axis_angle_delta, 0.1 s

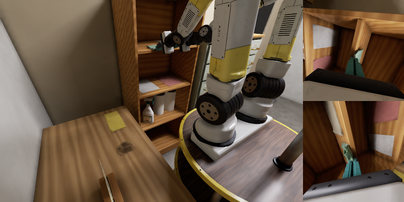R 624 -11 1190, 89 28 -37, -38 0 -92, 4. L 622 75 1192, 92 -10 -39, 39 0 92, 4. Camera -147 581 1363, 73 -44 -53, -51 -86 1

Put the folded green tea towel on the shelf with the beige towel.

right position: -0.9 0.0 1.1; rotation: 0.03 1.00 -0.01 2.5
left position: -1.0 0.1 1.1; rotation: 0.01 1.00 0.01 2.5; gripper: 0.4
